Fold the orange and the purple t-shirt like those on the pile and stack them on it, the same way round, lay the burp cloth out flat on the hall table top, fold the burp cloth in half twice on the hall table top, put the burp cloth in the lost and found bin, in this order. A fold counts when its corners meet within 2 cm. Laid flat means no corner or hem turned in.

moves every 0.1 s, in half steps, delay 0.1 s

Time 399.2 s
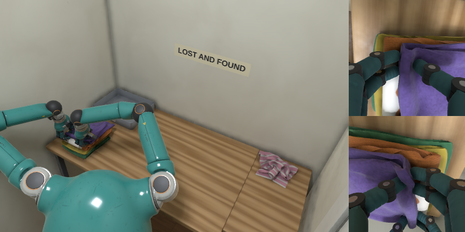C540 R390757501490594534455526414002t500492640i512511643m488511643e469686472 L366756513501596529544474586017t500517645i512483646m488483646e312690444

R501502502t500519490m500484494 L503500505t500497500i500504500m500505500
Rt500520489i500482492m500483493 L503502505t500496500i500504500m500505500
R501502504i500481492 Lt500494498i500504499m500504499
R501502504m500483492 L501502502t500483492i500513494m500513494
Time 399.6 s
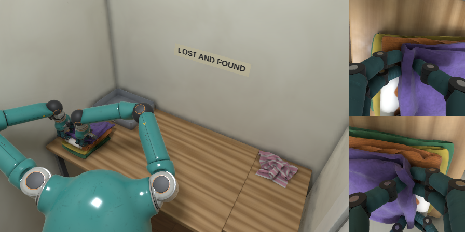C540 R390757501490594534455526414002t500492641i512511644m488511644e469687473 L366756513501596529544474586010t500514645i512487646m488488647e312690445

R501500504t500521488m500482492 L503502505t500473485i500521490m500521490
R501500502i500481491 Lt500473484i500522489m500522489
Ri500480491 Li500521490
hold
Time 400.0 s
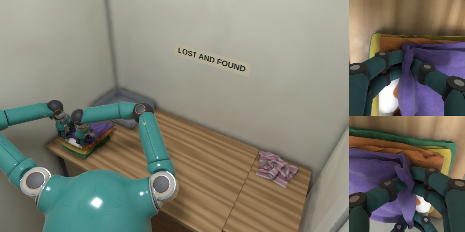C540 R391757502490594534455526414001t500492642i512510645m488510645e469687473 L366756514501596529544474586003t500510644i512490645m488490645e313690445

Rm500482491
Rt500522487
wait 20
R501498502 L500498502
R501494504 L501494502
R502490507 L503492503
R502488507498500500500 L503490505
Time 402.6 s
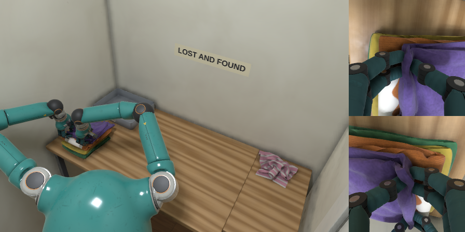C540 R391756503490594534456526414001t500492642i512510645m488510645e470687473 L367755514501596529544474586003t500510644i512490645m488490645e313689446

R502486507498500501500 L502486507498500501500
R502484507 L502484507
R502486507 L504484507
R501488504e503492497 L502486507
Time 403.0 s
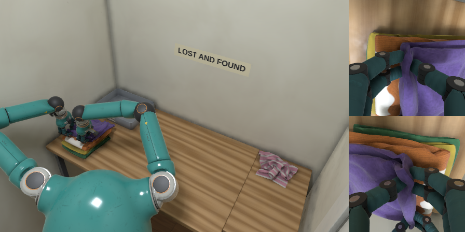C540 R392753504489594533455525414001t500492642i512510645m488510645e471686473 L367752516500596528545475586003t500510644i512490645m488490645e314688447

R503490505e501490496 L503490505
R503492505498500500500 L501494504
hold
hold
